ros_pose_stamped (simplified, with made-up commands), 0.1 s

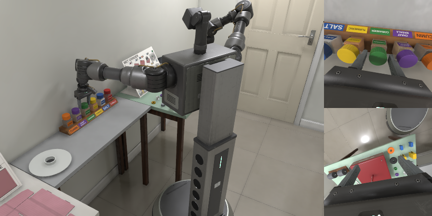R 371 -369 262, 0 0 -100, -31 95 0, 110. L 648 426 104, 14 4 -99, -29 96 0, 60. Base. Camera -905 927 996, 70 -51 -51, -59 -81 0
right_pose: {position: {x: 0.3708, y: -0.3691, z: 0.2621}, orientation: {x: -0.157, y: 0.988, z: 0.002, w: 0.001}}
right_gripper: {position: 0.1100}
left_pose: {position: {x: 0.6479, y: 0.4257, z: 0.1039}, orientation: {x: -0.145, y: 0.987, z: 0.011, w: 0.071}}
left_gripper: {position: 0.0599}
base: {forward: 0.0000, left: 0.0000, turn_left: 0.000}

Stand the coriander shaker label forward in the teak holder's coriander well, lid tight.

left_pose: {position: {x: 0.6372, y: 0.4206, z: 0.1189}, orientation: {x: -0.141, y: 0.987, z: 0.011, w: 0.071}}
